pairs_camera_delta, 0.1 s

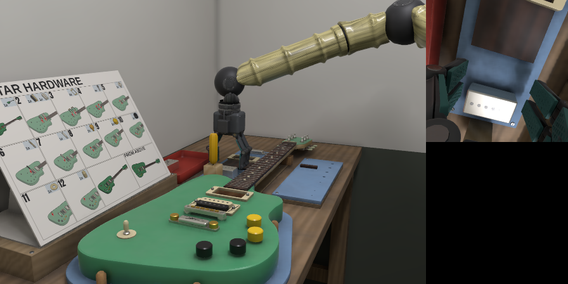R 47 56 1212, 0 97 24, 90 10 -42, 83. Base. Camera 379, 0 -97 -24

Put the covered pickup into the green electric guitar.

position x=+0 y=+1 z=+0 grip=-19 | base forward=+0 left=+0 turn_left=+0.0
